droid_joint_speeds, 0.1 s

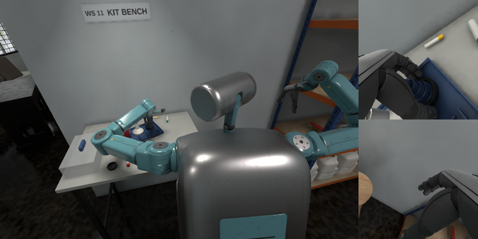R joints 135 89 -62 125 -81 103 -143, 415 -386 223, 0 0 -100, 100 0 0, 96, tips 15 -12 123, 21 106 124, 4 106 125. L joints 94 63 -66 111 52 -87 68, 614 353 25, 1 -1 -100, -90 -43 -1, 62, tips 15 -8 124, 24 -85 126, 7 -85 125. Torso joints 103. Base. Camera -272 187 616, 85 -3 -53, -6 -100 -4

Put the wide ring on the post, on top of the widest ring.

[0.00, 0.00, 0.00, 0.00, 0.00, 0.00, 0.00, 0.00, 0.000, 0.000, 0.000, 0.000, 0.000, 0.000, 0.000, 0.000, 0.000, 0.05, -0.01, 0.03, 0.00, 0.04, -0.05, -0.03, 0.34, 0.000, 0.000, 0.000, 0.000, 0.000, 0.000, 0.000, 0.000, 0.000, 0.000, 0.000, 0.000, 0.00]
